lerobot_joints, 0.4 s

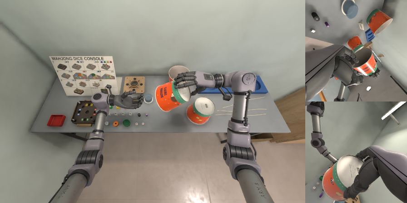R joints 35 21 92 104 -94 -54, 539 -152 1123, 1 70 -72, 1 72 70, 96, tips 15 -15 121, 26 107 124, 5 107 125, -16 109 119, -39 100 104. L joints 28 8 54 -83 95 -98, 551 82 1059, 0 -80 60, 0 60 80, 44, tips 15 -17 124, 23 -76 126, 5 -77 125, -13 -77 122, -34 -77 109. Torso joints 502. Base. Head 0 62. Camera 224 0 1596, 47 0 -88, 0 -100 0
{"right_j1.pos": 34.9, "right_j2.pos": 21.2, "right_j3.pos": 91.7, "right_j4.pos": 103.6, "right_j5.pos": -93.7, "right_j6.pos": -53.6, "right_grip.pos": 100, "right_thumb_x.pos": 14.8, "right_thumb_y.pos": -14.9, "right_thumb_z.pos": 121.0, "right_index_x.pos": 26.1, "right_index_y.pos": 106.9, "right_index_z.pos": 123.9, "right_middle_x.pos": 5.0, "right_middle_y.pos": 107.4, "right_middle_z.pos": 124.9, "right_ring_x.pos": -16.4, "right_ring_y.pos": 109.5, "right_ring_z.pos": 119.5, "right_little_x.pos": -39.3, "right_little_y.pos": 99.9, "right_little_z.pos": 104.3, "left_j1.pos": 27.8, "left_j2.pos": 8.0, "left_j3.pos": 53.8, "left_j4.pos": -83.5, "left_j5.pos": 94.5, "left_j6.pos": -97.9, "left_grip.pos": 46, "left_thumb_x.pos": 14.9, "left_thumb_y.pos": -17.2, "left_thumb_z.pos": 124.0, "left_index_x.pos": 23.1, "left_index_y.pos": -76.2, "left_index_z.pos": 125.5, "left_middle_x.pos": 5.0, "left_middle_y.pos": -76.5, "left_middle_z.pos": 125.1, "left_ring_x.pos": -13.5, "left_ring_y.pos": -77.0, "left_ring_z.pos": 121.8, "left_little_x.pos": -34.4, "left_little_y.pos": -77.5, "left_little_z.pos": 109.5, "t1.pos": 502.0, "forward.pos": 0.0, "left.pos": 0.0, "turn_left.pos": 0.0, "pan.pos": 0.1, "tilt.pos": 62.1}

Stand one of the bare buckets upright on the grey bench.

{"right_j1.pos": 35.3, "right_j2.pos": 20.4, "right_j3.pos": 90.6, "right_j4.pos": 103.9, "right_j5.pos": -94.3, "right_j6.pos": -54.6, "right_grip.pos": 90, "right_thumb_x.pos": 14.8, "right_thumb_y.pos": -2.0, "right_thumb_z.pos": 124.9, "right_index_x.pos": 25.3, "right_index_y.pos": 98.1, "right_index_z.pos": 127.4, "right_middle_x.pos": 4.0, "right_middle_y.pos": 101.4, "right_middle_z.pos": 125.9, "right_ring_x.pos": -16.6, "right_ring_y.pos": 109.5, "right_ring_z.pos": 119.3, "right_little_x.pos": -39.3, "right_little_y.pos": 101.9, "right_little_z.pos": 103.3, "left_j1.pos": 27.8, "left_j2.pos": 8.1, "left_j3.pos": 53.6, "left_j4.pos": -83.6, "left_j5.pos": 94.6, "left_j6.pos": -98.1, "left_grip.pos": 46, "left_thumb_x.pos": 14.8, "left_thumb_y.pos": -17.1, "left_thumb_z.pos": 123.9, "left_index_x.pos": 23.3, "left_index_y.pos": -76.1, "left_index_z.pos": 125.6, "left_middle_x.pos": 5.0, "left_middle_y.pos": -77.2, "left_middle_z.pos": 125.3, "left_ring_x.pos": -13.7, "left_ring_y.pos": -77.0, "left_ring_z.pos": 121.7, "left_little_x.pos": -34.7, "left_little_y.pos": -77.6, "left_little_z.pos": 109.5, "t1.pos": 502.0, "forward.pos": 0.0, "left.pos": -0.1, "turn_left.pos": 0.0, "pan.pos": 0.1, "tilt.pos": 62.1}
